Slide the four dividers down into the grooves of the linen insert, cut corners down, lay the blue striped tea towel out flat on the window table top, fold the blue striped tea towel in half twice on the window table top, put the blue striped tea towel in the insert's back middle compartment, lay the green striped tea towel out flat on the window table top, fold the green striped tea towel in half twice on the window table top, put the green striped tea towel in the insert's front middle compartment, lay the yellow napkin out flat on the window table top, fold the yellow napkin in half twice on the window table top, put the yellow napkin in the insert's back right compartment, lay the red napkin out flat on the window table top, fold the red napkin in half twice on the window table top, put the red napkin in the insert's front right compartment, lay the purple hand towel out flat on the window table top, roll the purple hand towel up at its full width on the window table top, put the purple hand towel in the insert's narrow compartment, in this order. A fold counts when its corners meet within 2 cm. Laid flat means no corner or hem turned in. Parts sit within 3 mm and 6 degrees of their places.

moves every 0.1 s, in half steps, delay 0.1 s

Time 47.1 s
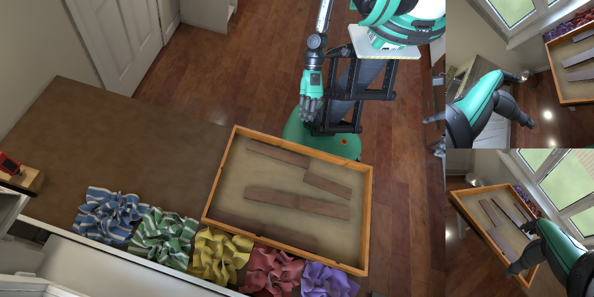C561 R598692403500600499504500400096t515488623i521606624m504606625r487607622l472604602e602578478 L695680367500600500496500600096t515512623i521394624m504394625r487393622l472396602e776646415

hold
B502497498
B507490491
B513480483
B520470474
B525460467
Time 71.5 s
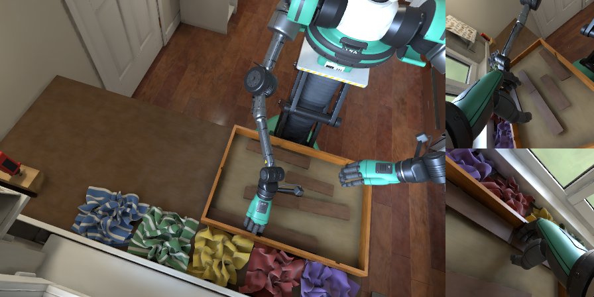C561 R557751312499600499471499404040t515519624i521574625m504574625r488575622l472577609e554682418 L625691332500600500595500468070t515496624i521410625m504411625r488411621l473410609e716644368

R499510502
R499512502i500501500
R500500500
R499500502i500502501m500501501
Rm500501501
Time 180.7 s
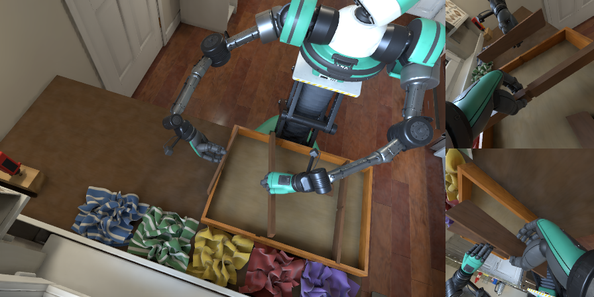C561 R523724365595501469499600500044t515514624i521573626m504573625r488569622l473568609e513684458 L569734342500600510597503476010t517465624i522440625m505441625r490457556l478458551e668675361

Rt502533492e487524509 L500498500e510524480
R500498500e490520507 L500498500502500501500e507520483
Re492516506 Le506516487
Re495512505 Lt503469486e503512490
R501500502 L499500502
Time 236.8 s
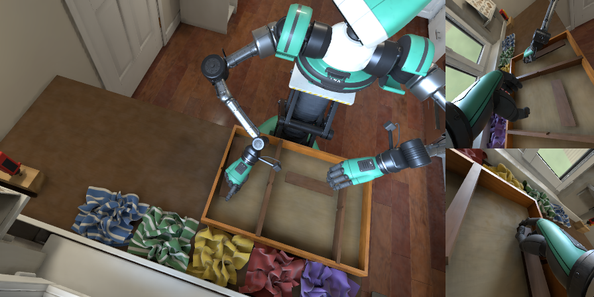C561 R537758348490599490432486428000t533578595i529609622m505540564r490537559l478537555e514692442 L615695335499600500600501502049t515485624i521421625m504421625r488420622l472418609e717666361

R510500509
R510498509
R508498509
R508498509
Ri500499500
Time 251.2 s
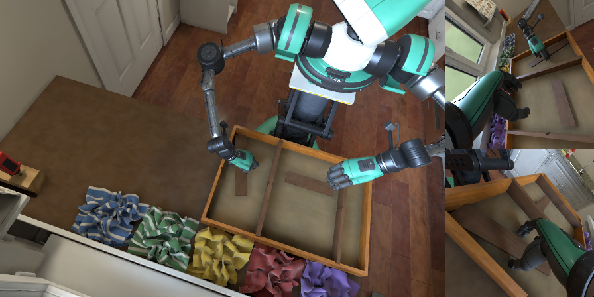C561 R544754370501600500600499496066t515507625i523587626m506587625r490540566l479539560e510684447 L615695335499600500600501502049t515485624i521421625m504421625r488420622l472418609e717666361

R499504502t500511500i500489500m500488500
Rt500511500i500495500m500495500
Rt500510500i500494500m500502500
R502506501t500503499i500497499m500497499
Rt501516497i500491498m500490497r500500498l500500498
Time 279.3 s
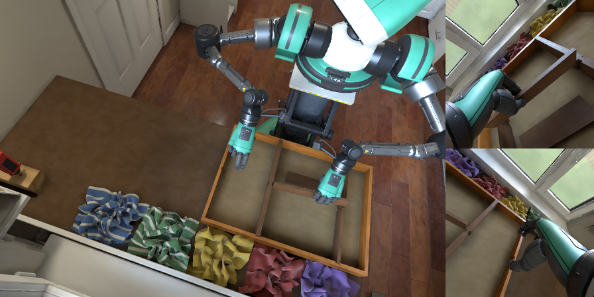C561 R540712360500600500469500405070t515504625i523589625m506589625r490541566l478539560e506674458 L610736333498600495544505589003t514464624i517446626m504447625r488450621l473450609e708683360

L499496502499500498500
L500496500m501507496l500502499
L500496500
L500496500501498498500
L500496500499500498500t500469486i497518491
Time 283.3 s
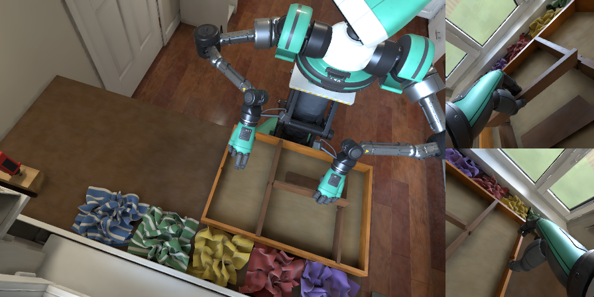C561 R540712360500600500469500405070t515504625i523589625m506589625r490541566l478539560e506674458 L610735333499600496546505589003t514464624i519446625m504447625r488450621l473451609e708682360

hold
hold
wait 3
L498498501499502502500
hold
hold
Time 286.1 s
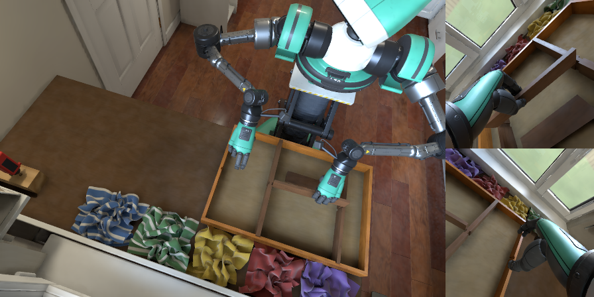C561 R540712360500600500469500405070t515504625i523589625m506589625r490541566l478539560e506674458 L610735333498600496548504588003t515464624i519445625m504447625r487449621l473450609e708682361

hold
L496498505500504500500i497518491m500506497
hold
L497500503
L498500501500502500500t503471487i500522490l500499500
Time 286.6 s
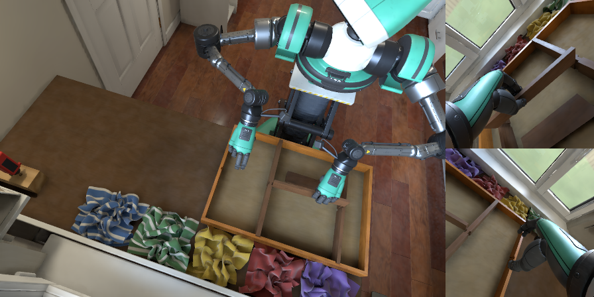C561 R540712360500600500469500405070t515504625i523589625m506589625r490541566l478539560e506674458 L610735333498600496549504587003t515464624i519445625m503447625r487450621l473451609e709682361

hold
L499500502500502500500
Li497520491
L496500505500504500500i496519491r501504499l500501500
hold
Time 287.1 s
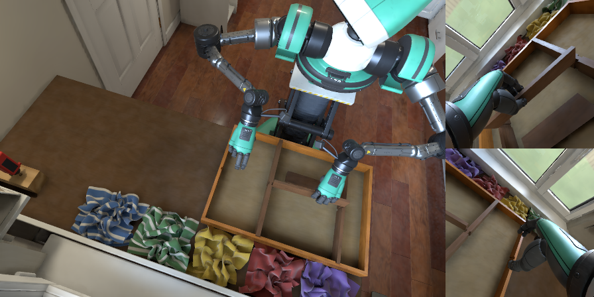C561 R540712360500600500469500405070t515504625i523589625m506589625r490541566l478539560e506674458 L610735333498600496550505587003t516464624i523445626m503448625r487450621l473450609e709682361

hold
L495498505502504501500t500469486i492514494m501503499
L498500501500504500500
Lt499468485i493517492l500499500
L502500501500502500500t500471486i496521490m501506497r500504498
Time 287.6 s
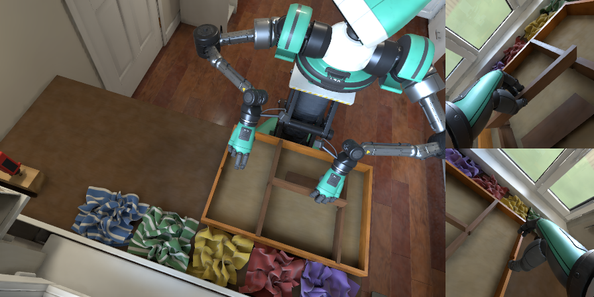C561 R540712360500600500469500405070t515504625i523589625m506589625r490541566l478539560e506674458 L609735333498600496552505586003t517464624i524444626m504448625r488451622l473451609e709682361

hold
hold
Lt500472487i500522489r501504498l500501500
hold
hold
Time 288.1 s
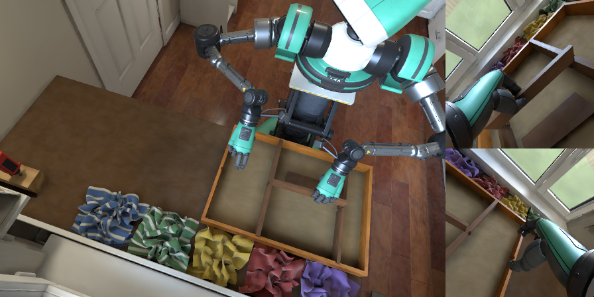C561 R540712360500600500469500405070t515504625i523589625m506589625r490541566l478539560e506674458 L609736334498600496552505585002t517464624i518445625m505447625r487451621l472451609e709682361

hold
L500500500
L500500500498500501500
hold
L500500500t498472487i499521490l500499500
L500502500
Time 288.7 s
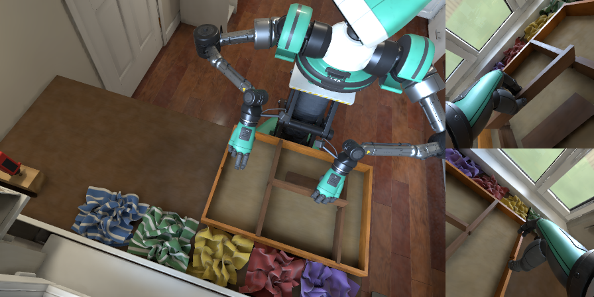C561 R540712360500600500469500405070t515504625i523589625m506589625r490541566l478539560e506674458 L609736333497600495552506585002t517464624i520445625m505447625r487451621l473451609e709682361

hold
L499500502498500501500t498471487i497519491
L499500504498502501500
hold
L499500502498502499500
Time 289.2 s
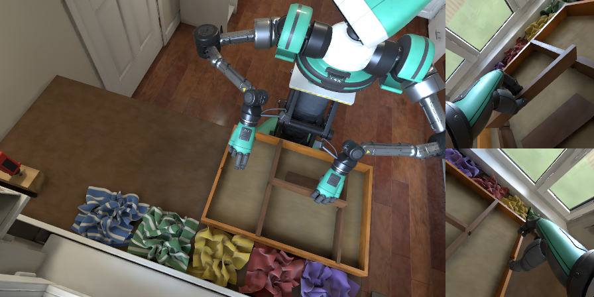C561 R540712360500600500469500405070t515504625i523589625m506589625r490541566l478539560e506674458 L609736333497600494552507585003t517464624i522445626m505448625r487451621l472450609e710683361

hold
L500500500
L500500500499500502500
Lt497471487i498520491r501505498l500501500
hold
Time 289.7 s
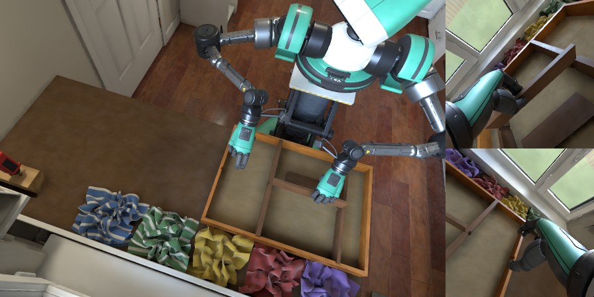C561 R540712360500600500469500405070t515504625i523589625m506589625r490541566l478539560e506674458 L609736333496600493553508585003t517464624i522445626m505448625r487451621l472450609e710683361

hold
Lt497471487i500522490l500499500
L498498499
L498498501500498500500
Li498520490
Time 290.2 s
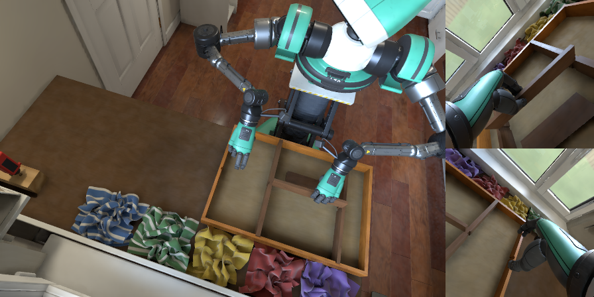C561 R540712360500600500469500405070t515504625i523589625m506589625r490541566l478539560e506674458 L609736333496600493553508585003t516465624i521446626m505448625r487452622l472451609e710683361

L499500504500498500500
hold
L499500502500498500500
L499498502
L499498502500498500500i498519491m500505497r502506497l501501500
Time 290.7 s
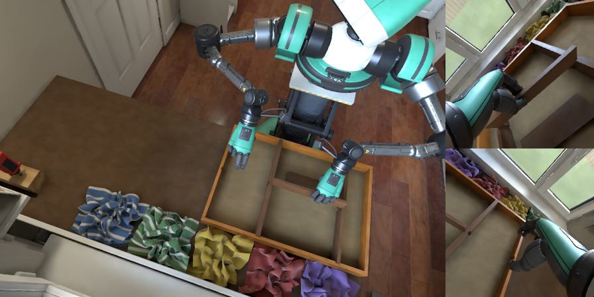C561 R540712360500600500469500405070t515504625i523589625m506589625r490541566l478539560e506674458 L609736333496600492551508586003t516465624i521446626m505448625r487452622l472450609e710683361

hold
L498500501500498500500
hold
L499498502500498500500
hold
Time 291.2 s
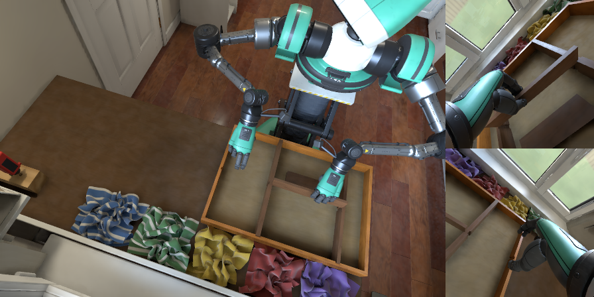C561 R540712360500600500469500405070t515504625i523589625m506589625r490541566l478539560e506674458 L609736333497600492549508587003t516465624i521446625m505448625r488451622l473451609e709684361

L499500502500498500500
L499500502
L498500501500498500500
hold
L498500501500498500500
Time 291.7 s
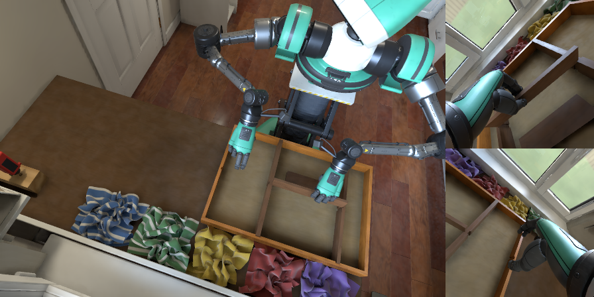C561 R540712360500600500469500405070t515504625i523589625m506589625r490541566l478539560e506674458 L609736334497600492548508587003t516465624i521446625m505448625r488451622l473451609e709684361

hold
hold
hold
L498498499
L499498498502500499500
L501500498
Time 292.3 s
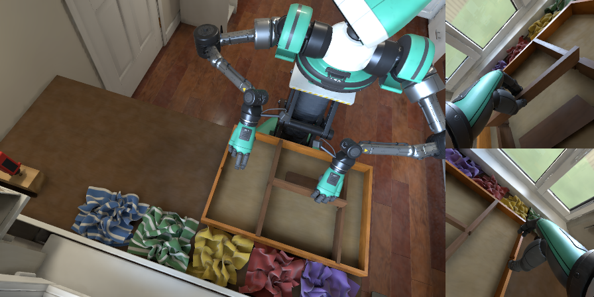C561 R540712360500600500469500405070t515504625i523589625m506589625r490541566l478539560e506674458 L609736334497600493547508588003t516465624i521446625m505448625r488451622l473451609e709684361

L501500498
L500502500
L498502499
L500504500
hold
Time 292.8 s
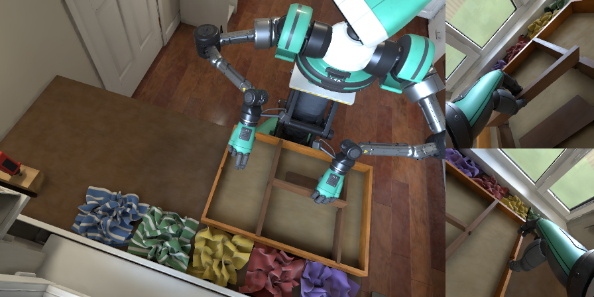C561 R540712360500600500469500405070t515504625i523589625m506589625r490541566l478539560e506674458 L609737333497600493547507588003t516465624i521446625m505448625r488451622l473451609e708684361

L499504502
Lt497470486m500504498r501507496
L500504500
L498504499
hold
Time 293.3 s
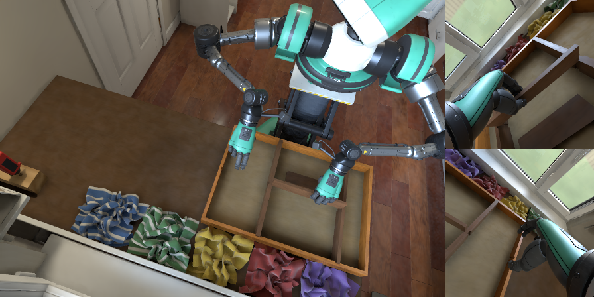C561 R540712360500600500469500405070t515504625i523589625m506589625r490541566l478539560e506674458 L609738333497600494547507588003t516465624i521446625m504448625r487451622l473451609e708684361

L499504502
hold
L498504501r502508496
hold
L498504501
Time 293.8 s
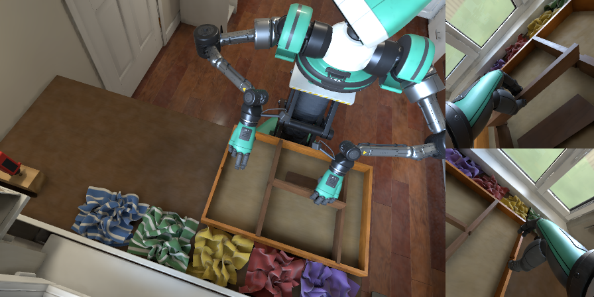C561 R540712360500600500469500405070t515504625i523589625m506589625r490541566l478539560e506674458 L609739333497600493547507588003t515465624i521446625m504447625r487451622l473451609e708685361

L498504501
L498504501
L498504501
hold
L498504501
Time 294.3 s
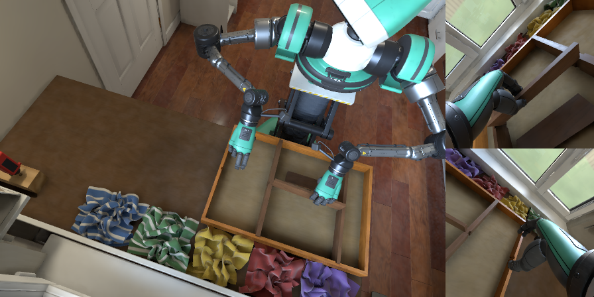C561 R540712360500600500469500405070t515504625i523589625m506589625r490541566l478539560e506674458 L609740333497600494547507588003t515465624i521446625m504447625r487451622l473451609e708685361

L498504501
L498504501
L500500500r502509495
L498500501
hold
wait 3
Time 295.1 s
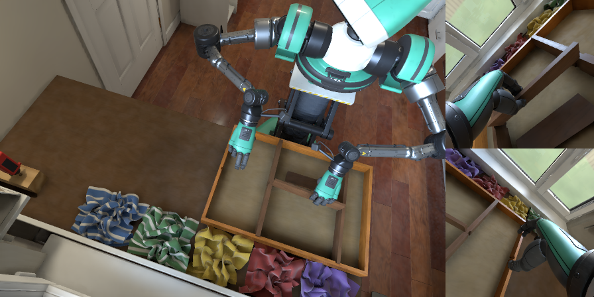C561 R540712360500600500469500405070t515504625i523589625m506589625r490541566l478539560e506674458 L609740333497600494547507588003t515465624i521446625m504447625r487451622l473451609e708686361

L499500502501500498500
hold
L501498502499500496500
hold
L504500501
L504500501499500498500
Lr503510495
hold
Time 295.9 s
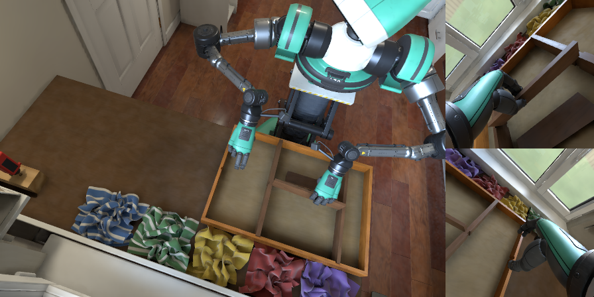C561 R540712360500600500469500405070t515504625i523589625m506589625r490541566l478539560e506674458 L610740333499600493548506588003t515465624i521446625m504447625r487451622l473451609e708685361

hold
L504502499
L504506501t499471486i498518491r501509495
L504510501
L502514501i497517492
L500514500i493514494m500502499r502508495
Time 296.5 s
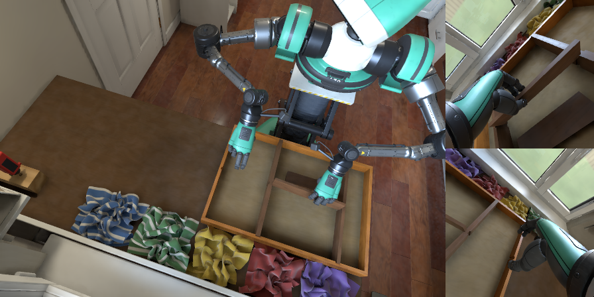C561 R540712360500600500469500405070t515504625i523589625m506589625r490541566l478539560e506674458 L610741333499600492547507588003t517466624i527447625m504449624r487453621l473451609e708686361

L500500500500500500500t497468486i492512495m500501500r502507496
L502498501i493513494
L502500499501500498500i497518492m500503499
hold
Lt498471487i499520491m500504498
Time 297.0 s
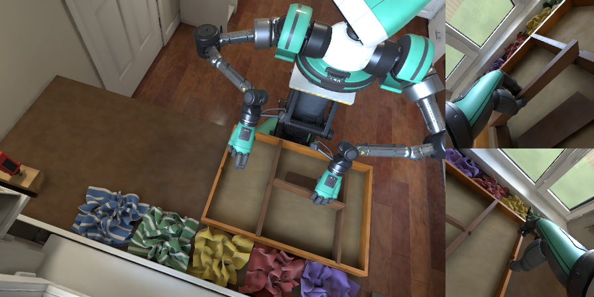C561 R540712360500600500469500405070t515504625i523589625m506589625r490541566l478539560e506674458 L610741333500600493548506588003t516465624i517446625m504447625r487451621l473451609e708686361

Li502520490
hold
Li498517492
L501500502502500499500
L501498502
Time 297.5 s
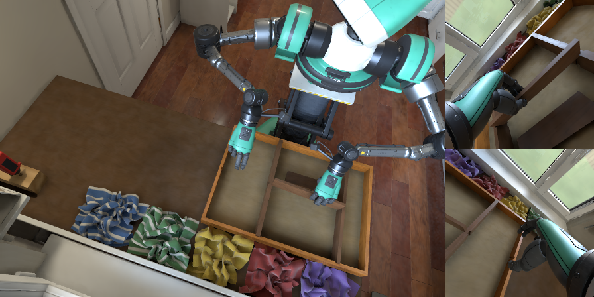C561 R540712360500600500469500405070t515504625i523589625m506589625r490541566l478539560e506674458 L610741333500600493547506588003t517465624i523447625m504448625r488452621l473451609e708686361

hold
L501498502502500501500
L501498504
L503498505502500499500
hold
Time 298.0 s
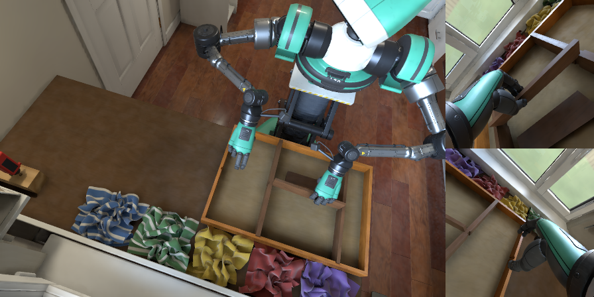C561 R540712360500600500469500405070t515504625i523589625m506589625r490541566l478539560e506674458 L610741334501600495547504588003t517465624i523446626m504448625r488452621l473451609e708686361

hold
hold
hold
hold
L500498500
L502496501498502501500
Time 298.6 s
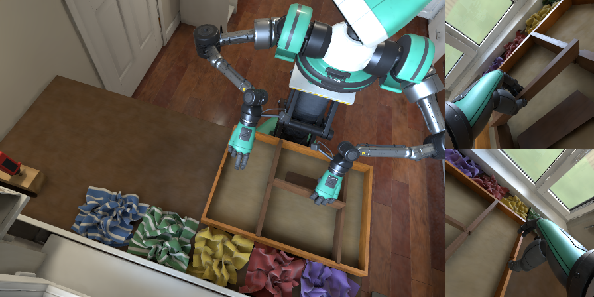C561 R540712360500600500469500405070t515504625i523589625m506589625r490541566l478539560e506674458 L610741334501600495547504588003t517465624i523446625m504448625r488452621l473451609e708686361

L502496499
L502498499498500499500
L501502498
hold
L500502500499500498500
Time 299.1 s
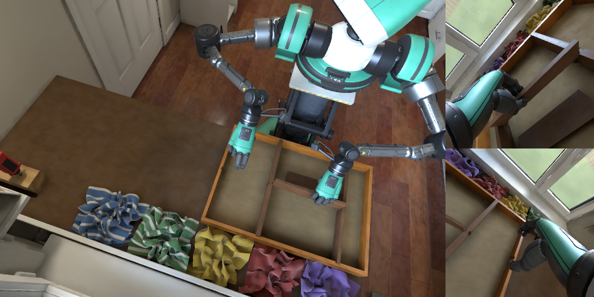C561 R540712360500600500469500405070t515504625i523589625m506589625r490541566l478539560e506674458 L611741333501600494548505588003t517465624i523446625m504448625r488452621l473451609e708686361

L499502502
L499504502499500498500
L500504500t496470487i497518492r502508495
L500504500499500498500
Li499519491
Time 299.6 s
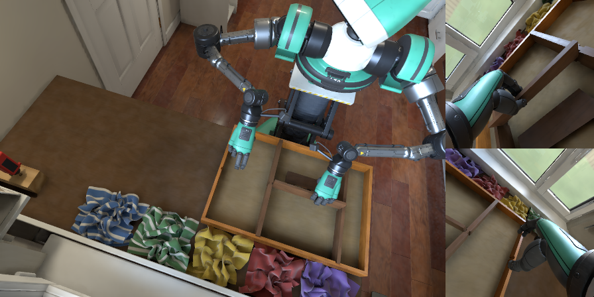C561 R540712360500600500469500405070t515504625i523589625m506589625r490541566l478539560e506674458 L611742333503600493548505588003t515465624i518447625m504448625r488452621l473451609e707686361

L501502498499500498500i503520491r501506496
L501502498499500498500
L500504500i499519491
L502502501501500498500r500505497
hold
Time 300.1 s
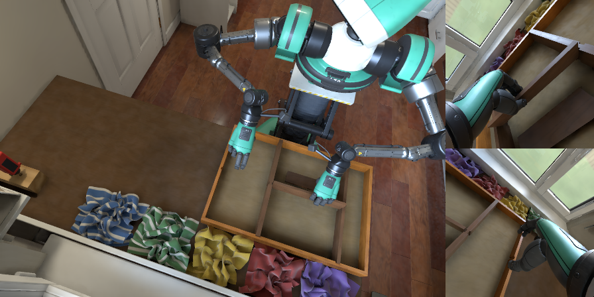C561 R540712360500600500469500405070t515504625i523589625m506589625r490541566l478539560e506674458 L611743333505600492548505588003t516465624i522446626m504448625r489451620l473451609e706686361

hold
hold
L499500502
L498500501500498500500
L498500501502498499500
L496500499502498499500
